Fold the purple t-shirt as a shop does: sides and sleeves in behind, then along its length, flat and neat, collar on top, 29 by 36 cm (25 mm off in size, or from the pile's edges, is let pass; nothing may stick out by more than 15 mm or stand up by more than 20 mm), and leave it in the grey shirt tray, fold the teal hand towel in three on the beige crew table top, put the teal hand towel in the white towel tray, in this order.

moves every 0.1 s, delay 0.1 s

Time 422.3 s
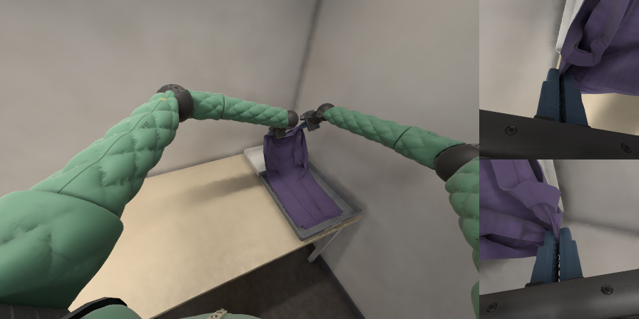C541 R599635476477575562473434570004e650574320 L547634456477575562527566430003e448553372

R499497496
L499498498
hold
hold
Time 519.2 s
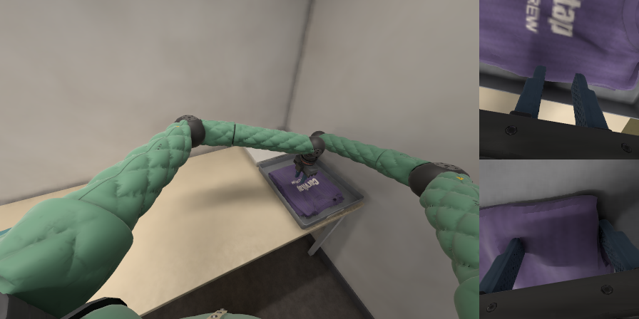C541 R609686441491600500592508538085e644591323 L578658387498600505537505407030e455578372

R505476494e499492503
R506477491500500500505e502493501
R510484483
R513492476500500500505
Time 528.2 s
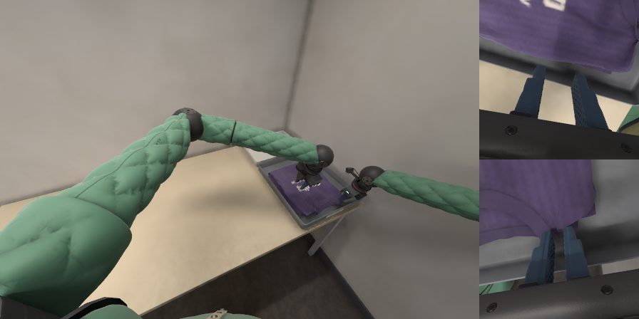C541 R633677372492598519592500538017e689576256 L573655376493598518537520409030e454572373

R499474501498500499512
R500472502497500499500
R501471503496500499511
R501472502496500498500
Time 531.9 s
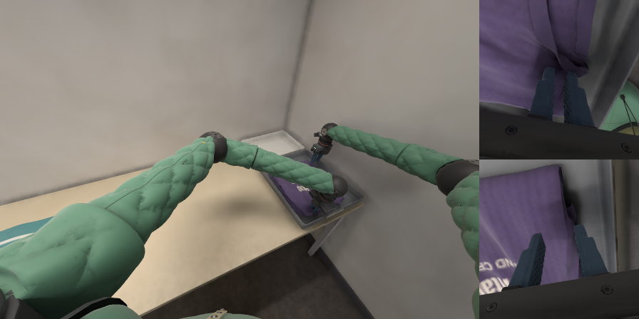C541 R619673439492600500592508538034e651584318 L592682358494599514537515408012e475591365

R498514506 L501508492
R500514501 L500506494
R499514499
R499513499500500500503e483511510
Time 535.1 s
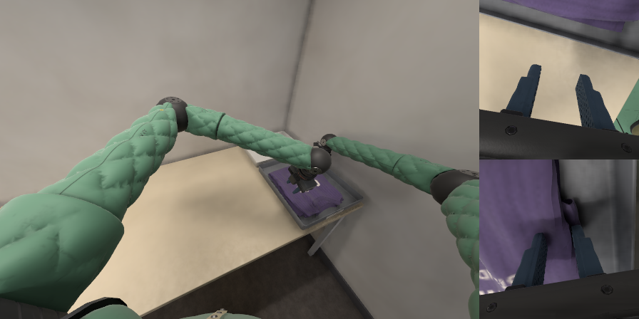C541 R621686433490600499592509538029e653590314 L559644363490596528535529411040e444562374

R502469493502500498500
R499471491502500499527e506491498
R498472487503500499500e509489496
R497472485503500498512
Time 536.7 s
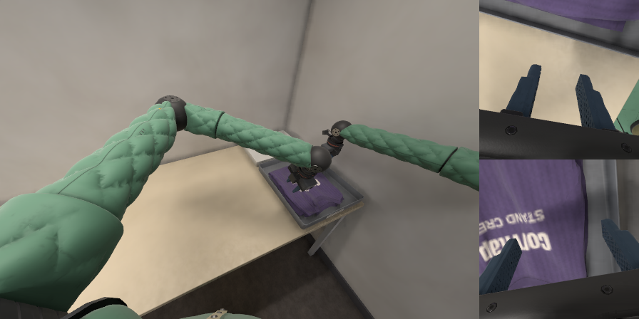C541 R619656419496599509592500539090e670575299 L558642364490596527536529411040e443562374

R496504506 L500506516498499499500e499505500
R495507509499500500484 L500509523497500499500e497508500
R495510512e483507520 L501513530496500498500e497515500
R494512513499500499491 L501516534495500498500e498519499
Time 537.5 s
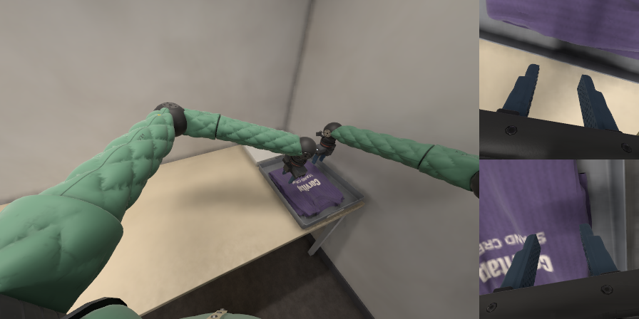C541 R616664427497600507592500539044e663578308 L560652386493598517537519409048e441568374

R494516512 L502523541495500497500
R495517510499501499491 L502525538496500498500e515522496
R496516508 L502525534496500498500e519521496
R497514505 L502524528497500498500
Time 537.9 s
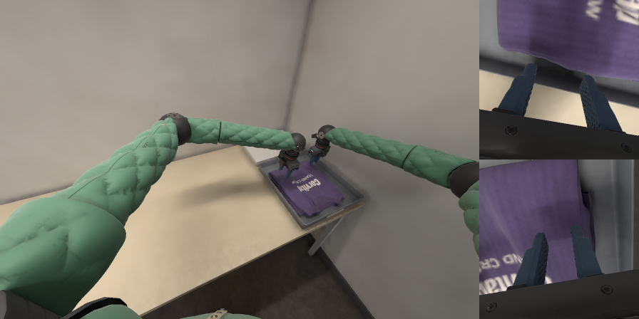C541 R614672433498600505592500538026e657582313 L561663403496600509537509408049e443577372

R498516502 L501525522498500498500
R498517501 L500524515
R498517500 L500525508
R498516500e484514511 L500529503
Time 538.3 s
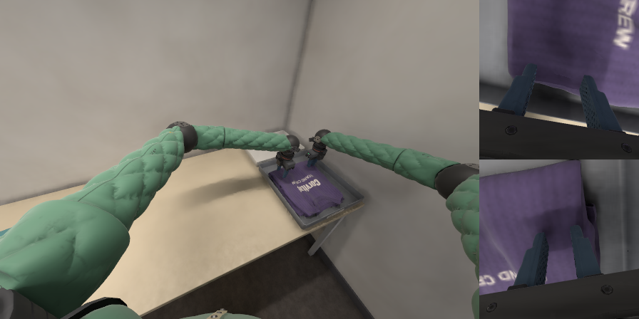C541 R614680434498600505593500538026e653586315 L562674413498600505538505407049e446584371

R499512500e486510510 L500526501
R499509499 L499520500
L499511500
hold
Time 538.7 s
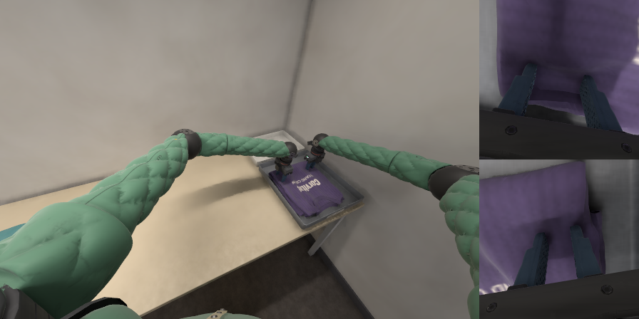C541 R614685435498600505593500538026e652588317 L562685414498600505538505407050e449591369

R499502499 L499503500500500500500
R498502499
R496501498
R495501497
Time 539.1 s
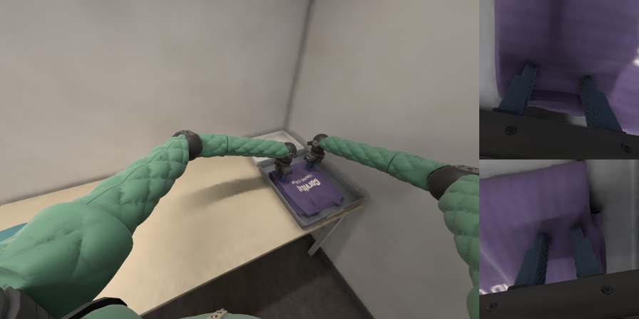C541 R614685435498600505593499538026e651589318 L563685415499600504537504407050e450591370

R494501496
R493501496
R492501496 L499502499
R493501496 Le509503498
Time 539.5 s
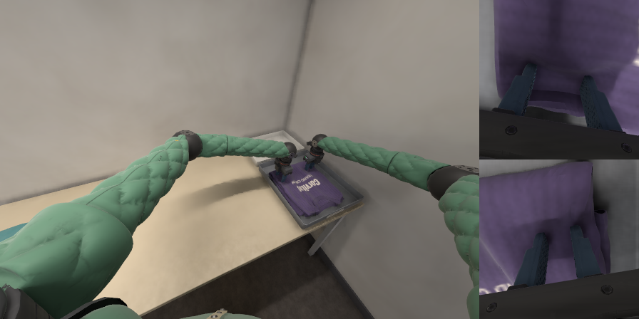C541 R612685435499600505593499538026e652589317 L563685415499600504537504407050e450591370

R494501497
hold
R496501498
R497501498
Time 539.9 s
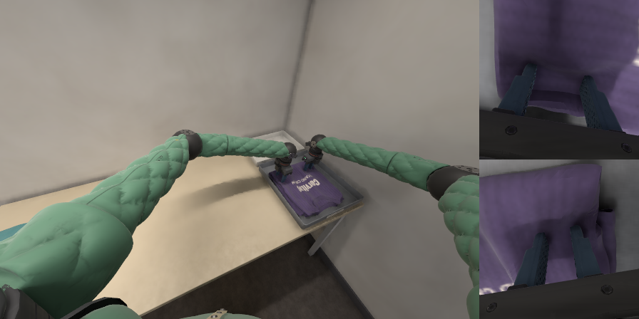C541 R611686434499600505593499538026e651589317 L563686415499600504537504407049e450591370

hold
hold
R498497498
R498492497500500501504
R499485497
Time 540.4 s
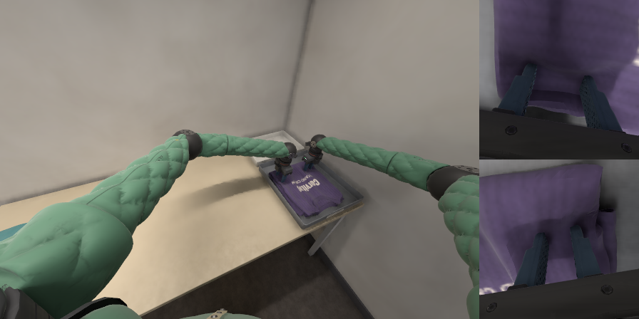C541 R610685434499600505593499538026e652589317 L563686415499600504537504407049e450591370

R500480497 L499501499
R500476497500500500497 L499497499
R500477496500500500505 L499492498
R501478495e499493503 L499485496
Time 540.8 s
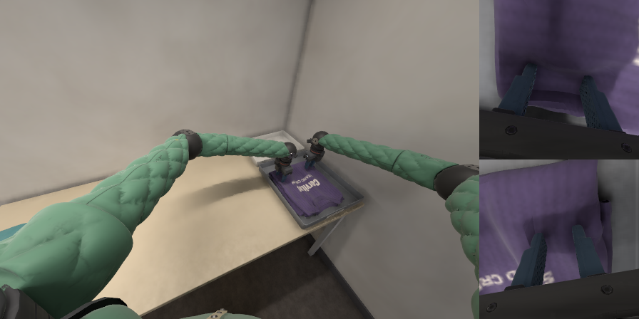C541 R610679433498600505593500538028e654586315 L563685414499600504537504407049e450591370

R503481494500500500516 L500477495
R504481492 L500472494
R506481489500500500507 L500473492
R507481487 L498474490e501489502
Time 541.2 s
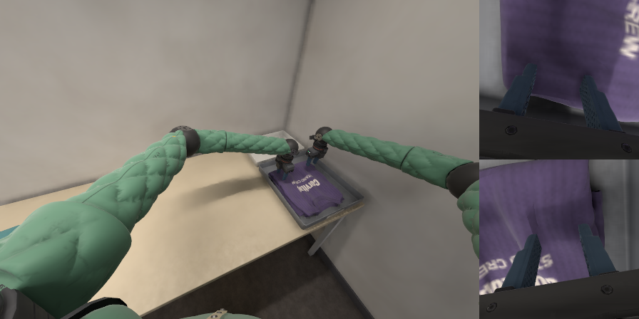C541 R612672431498600505593500538043e657582312 L563678413499600505538505407049e447587370

R507482487499500500508 L498474488501500501503
R508482486 L495473484503500501500
R510481485500500500507 L493472478503500501496
R509482484 L490470475504500502500
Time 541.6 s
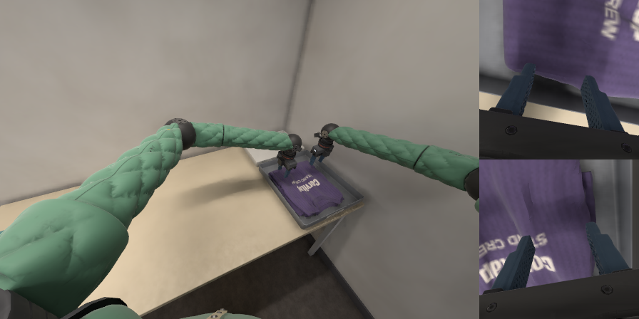C541 R615664426498600505593500538058e663579307 L562667408498600507537507408052e444580372

R510483484500500499508e506494494 L490470472504500502497
R510484484 L489469470505500502500
R509485485500500500507 L488472471505500502500e496482502
R509487485 L488472471505500503500
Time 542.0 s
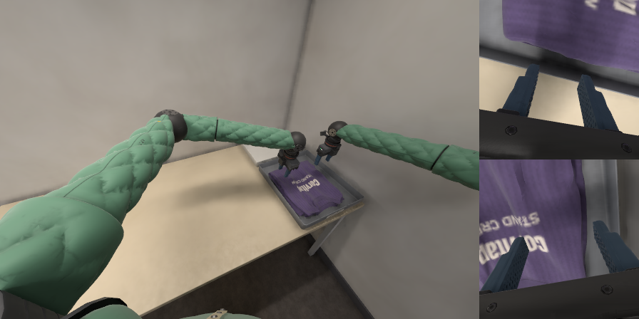C541 R619658420499600505592499538073e668575301 L558656398496599513537514408044e438572373

R508487487500500500507 L490475472505500503497
R507489489 L491479476504500502507
R505491491499500500508 L491482480503500501500
R503494493 L492486485502500501500
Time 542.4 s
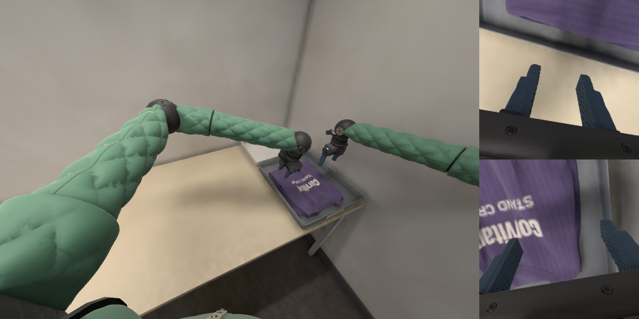C541 R623653415498600505593499538087e672573296 L554646387492598521537522410041e435564374

R501495495 L495491489502500501500
L498495494
L499497497500500501503
hold
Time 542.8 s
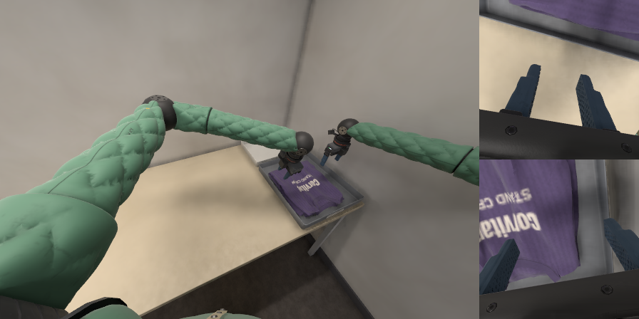C541 R625652413498600505593500538095e674572295 L552642382491597523536525410041e434561374

L499499499500500500496
R498499500500500500503
R495502506500500501500
R491507513499500502506
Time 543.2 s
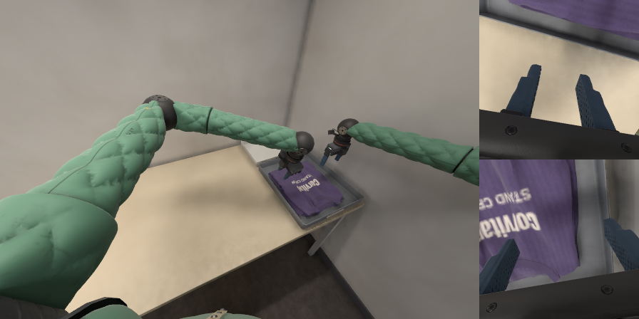C541 R624652413498600504593500538095e673572295 L552642382491597523536525410040e434561374

R485514524498499504500
R480519532497499506504e467517540
R478523536496500507500e461520543
R478525536496500506503e457522543
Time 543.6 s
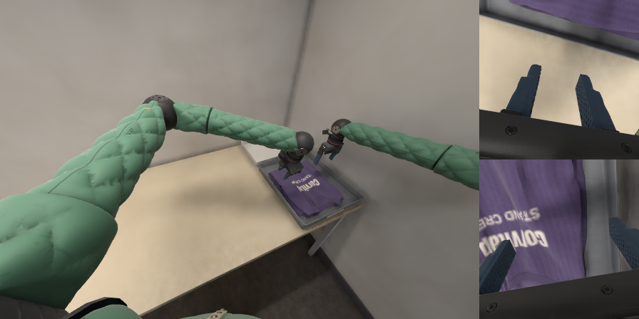C541 R620658422493600501592506539105e666576304 L552642382491597523536525410040e434561374

R481524528497500505500e461523535
R486521519499500504500e468521527
R492519508499500503500
R495517501500500503500
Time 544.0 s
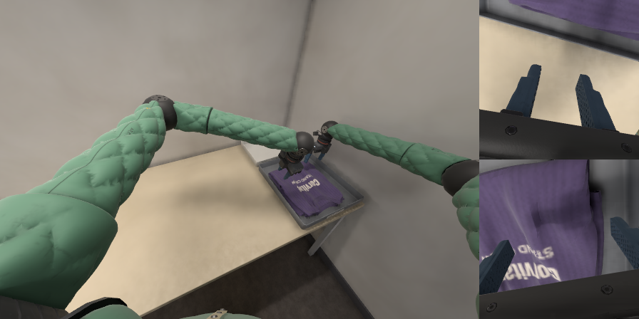C541 R613668434484599496591516538108e655583315 L553642382491597523536525410040e434561373

R497516498 L499498499
R498516498500500501500
R497511499
R498507499
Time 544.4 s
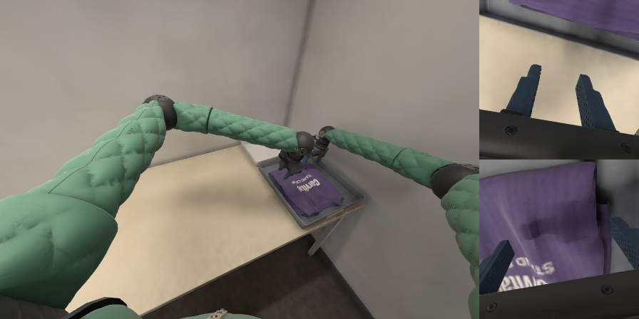C541 R611676435481598496591519538108e652588317 L553642382491597523536525410040e434561374

R499503499500501500500
hold
R499498499500500500500
hold
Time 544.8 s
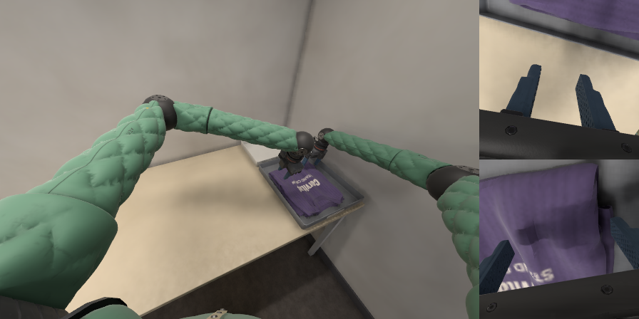C541 R611679434481598496591519537108e651589317 L553642382491597523536525410040e434561374

R499498499
R499501499
R498504498
R497509498
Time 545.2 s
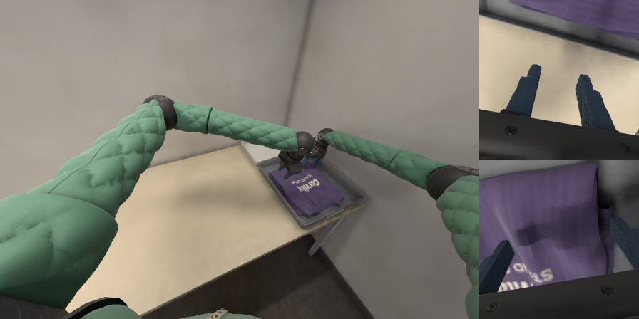C541 R611679435481598495591519538108e651589317 L553642382491597523536525410040e434561374

R496510498
R496510498
R497507498e487507509
R498503498
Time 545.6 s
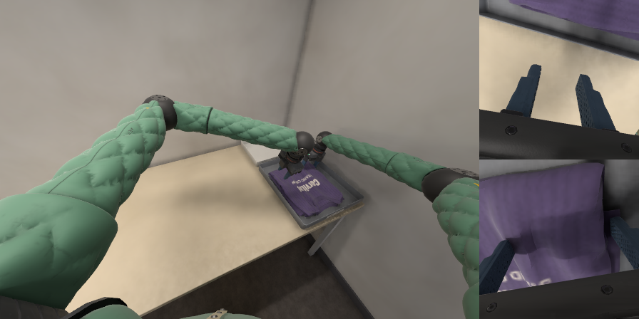C541 R610684434481598495591519538108e650592317 L553642382491597523536525410040e434561374

hold
R498498498
R497498498
R495498497
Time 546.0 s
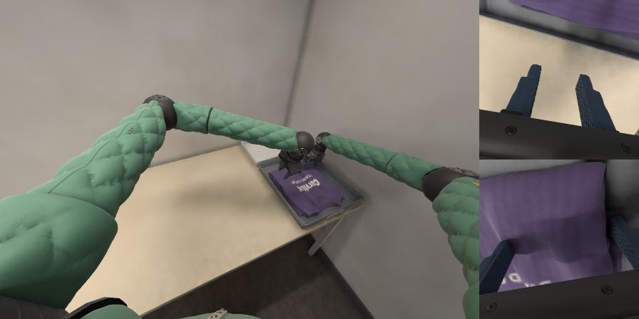C541 R610685434481598495591519538108e650591318 L553642382491597523536525410040e434561374

R493498497
R492498496
R492498496
R492499496
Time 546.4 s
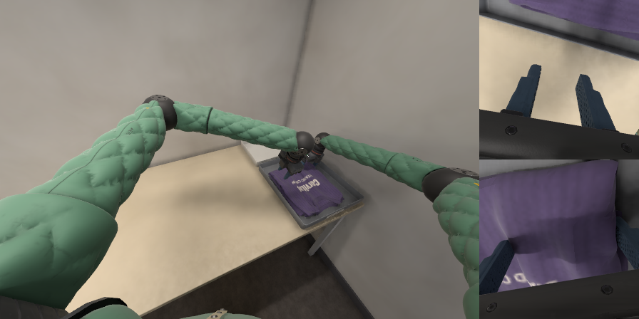C541 R607685433481598495591519538108e650592317 L553642382491597523536525410040e434561374

R492499496
R494498497
R496498498
R497499498
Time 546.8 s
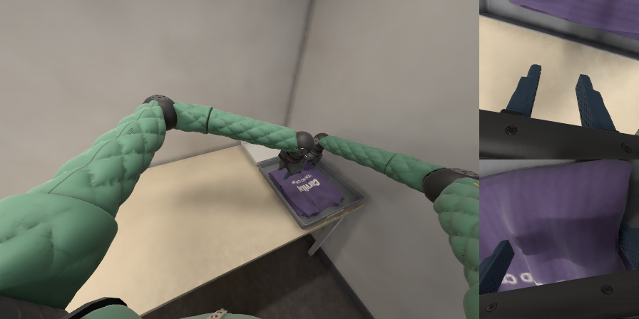C541 R605685432481598496591519538108e650592317 L553642382491597523536525410040e434561374

hold
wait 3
R499497499
R500496500
R501495500
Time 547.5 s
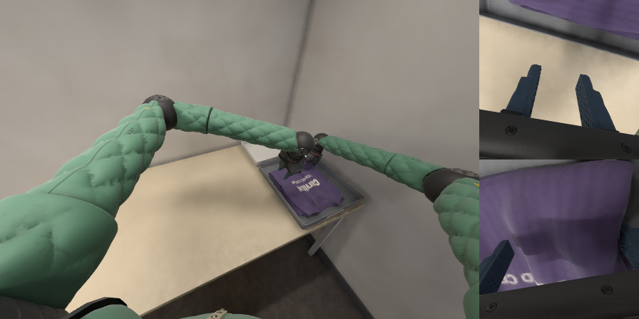C541 R605685432481598496591519538108e650592317 L553642382491597523536525410040e434561374

R503494500
R505494501
R507495502
R508496503
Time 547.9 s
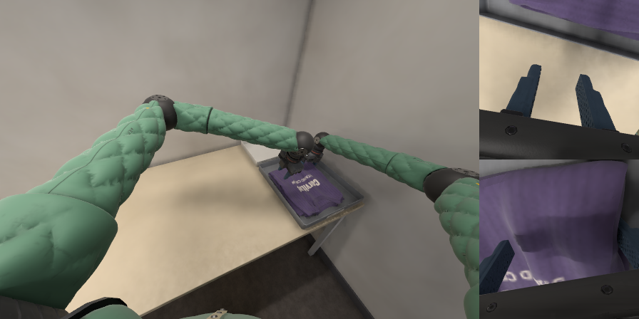C541 R606683432481598495591519538108e650591317 L553642382491597523536525410040e434561374

R509495504
R509495503
R507493502
R505489500
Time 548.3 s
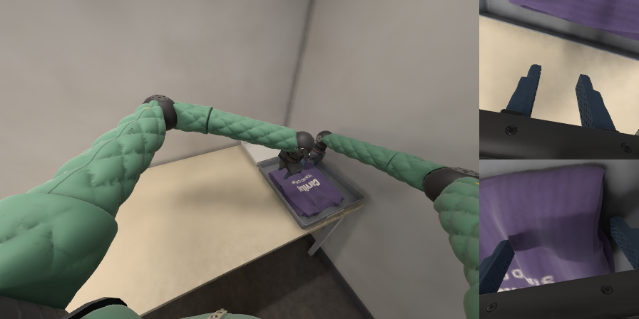C541 R610682434481598495591519538108e650591317 L553642382491597523536525410040e434561374

R503484499e494496506
R503480496501500499500e498492505
R504477495501500498500
R504478491501500498500
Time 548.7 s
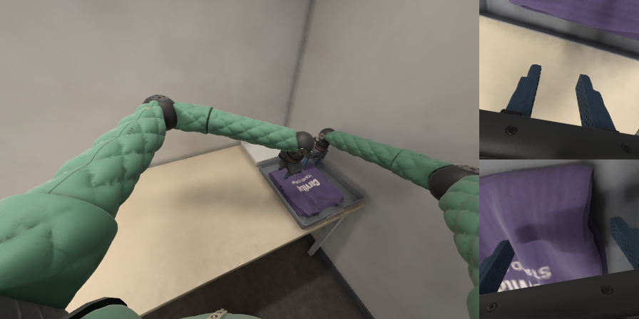C541 R612677434481598496591519538108e652588316 L553642382491597523536525410040e434561374

R505479488501500498500
R507480483501500498500
R507481481501500497500
R508482479
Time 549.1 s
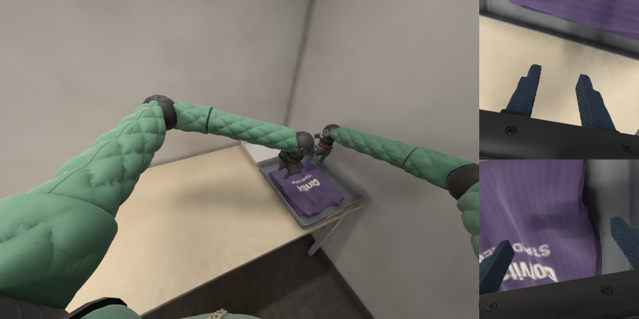C541 R615669430484599497591516538108e658583312 L553642382491597523536525410040e434561374

R507483480500500498500
R505487484500500498500
R503491489
R500495494
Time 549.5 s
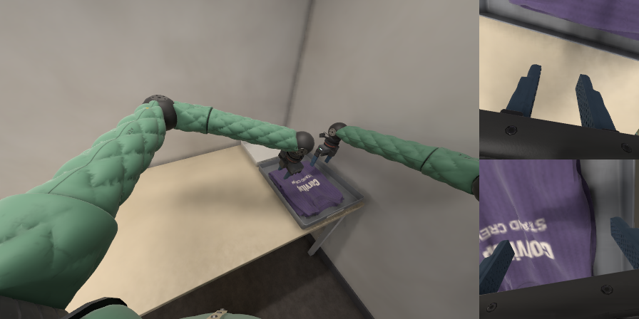C541 R618663422488599498592512538108e665579305 L552642382491597523536525410040e434561374

R500497498500500500500
hold
hold
R495500501
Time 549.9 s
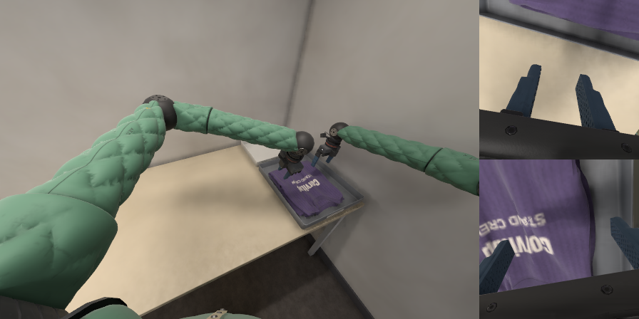C541 R619663421488599498592512538108e666579304 L552642382491597523536525410040e434561374

R490502505
R483506510500500501500e480507523
R478509514
R476511516500500501500
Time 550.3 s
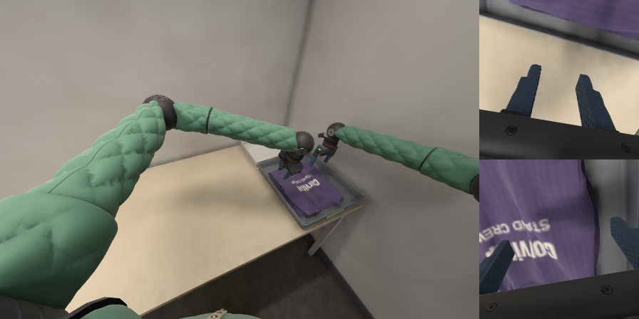C541 R615664423487599498592512538108e663580307 L552642382491597523536525410040e434561374

R477512515499500501500
R482511512
R487510508
R493509503
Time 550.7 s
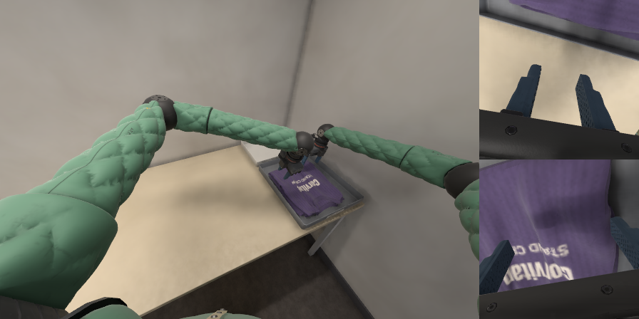C541 R607670430486599497591515538108e656584314 L553642382491597523536525410040e434561374

R496509500
R499509500
R499509500
R499509500
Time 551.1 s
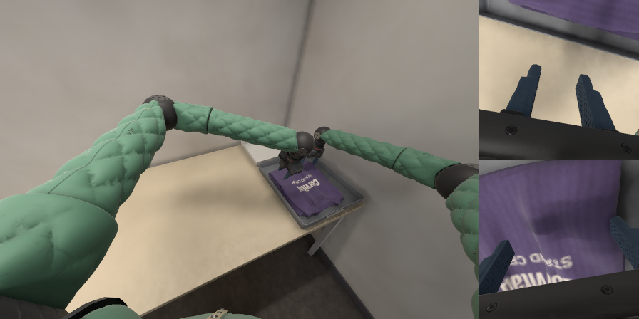C541 R605675431486599497591514538108e654586316 L553642382491597523536525410040e434561374

R498509500
R498508499
R498508499
R499507499e488507509
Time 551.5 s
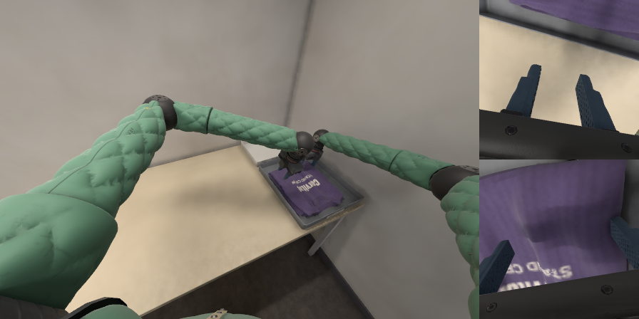C541 R605679431486599497591514538108e652589316 L553642382491597523536525410040e434561374

R499506499
R500503499
R500503499
R499501499
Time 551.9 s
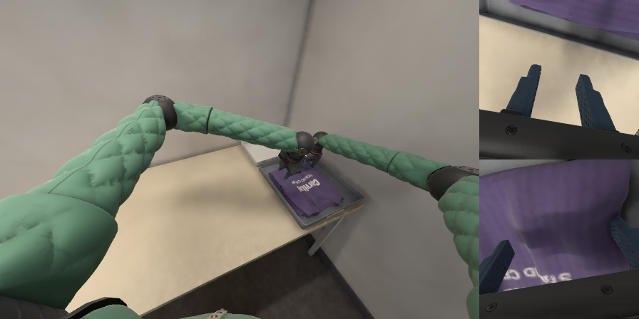C541 R605682431486599497591514538108e652589317 L553642382491597523536525410040e434561374

R499500499
R499500499
hold
hold
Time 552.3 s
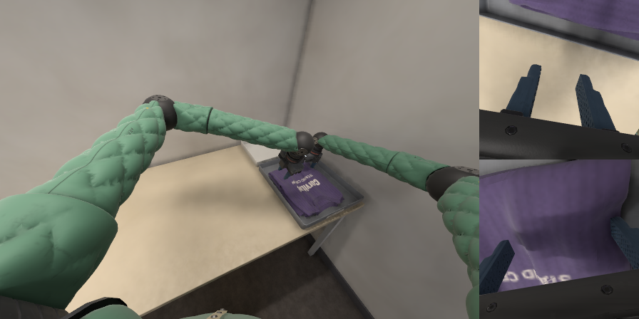C541 R605683432486599497591514538108e651590317 L553642382491597523536525410040e434561374

R499499498500500501500
hold
R499499499
hold
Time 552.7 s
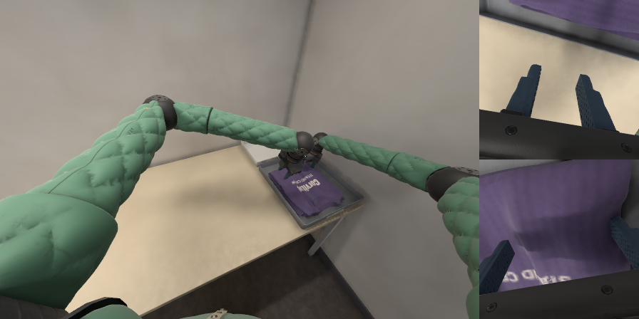C541 R605683431485599498591515538108e651590317 L553642382491597523536525410040e434561374

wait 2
R499495499
R499492499
R499487499
R499483499
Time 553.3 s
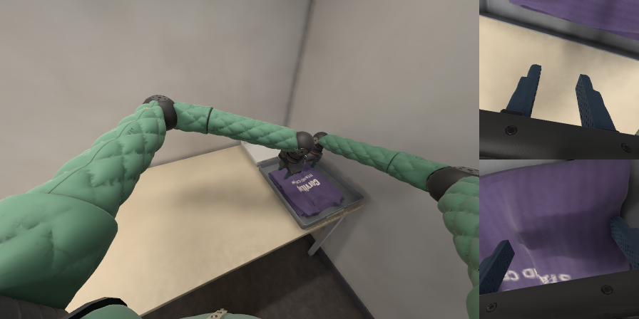C541 R605682431485599497591515538108e652590316 L553642382491597523536525410040e434561374

R499480499
R500480499
R503481496
R508480492500500499500e502493500
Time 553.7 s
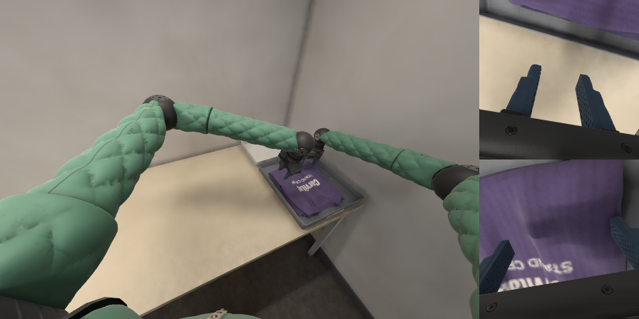C541 R605676431485599497591515538108e653587316 L553642382491597523536525410040e434561374

R515480487e507491496
R519479484501500499500
R522481481501500498500
R520482482
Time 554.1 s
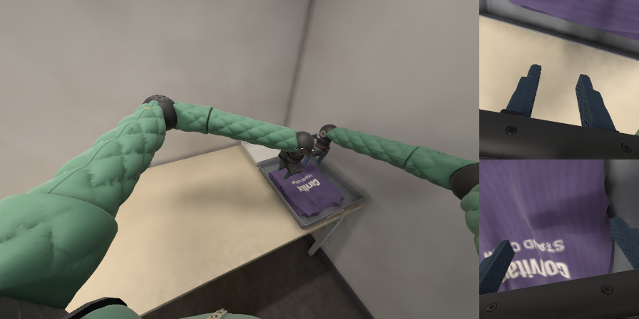C541 R611668427486599498592514538108e660582310 L553642382491597523536525410040e434561374

R516486486
R511490490
R505495494
hold
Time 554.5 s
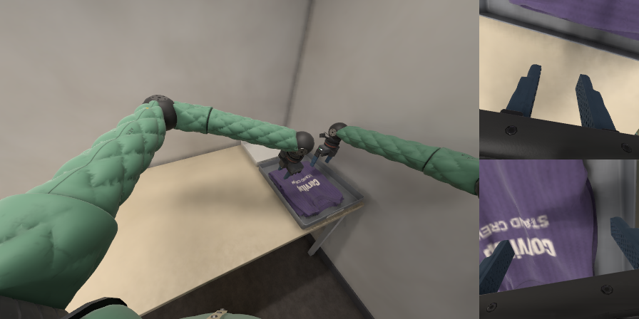C541 R618663422487599499592512538108e665579304 L552642382491597523536525410040e434561374

R499498499500500499500
hold
hold
hold
